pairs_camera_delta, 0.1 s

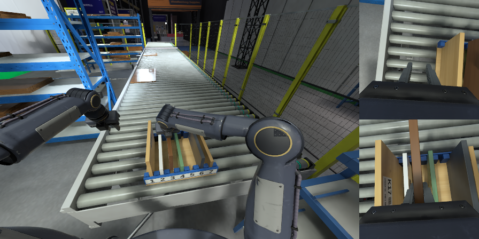R -63 77 652, -8 39 92, 99 -9 13, 18. L -319 43 576, -7 47 88, 99 -10 14, 34. Base. Head 0 37. Camera 837, 0 -80 -61

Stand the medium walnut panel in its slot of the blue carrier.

R: position x=+0 y=+9 z=+7 rotation rx=-0.1 ry=+0.0 rz=+0.0 grip=-18 | L: position x=+0 y=+0 z=+0 | base forward=+0 left=+0 turn_left=+0.0
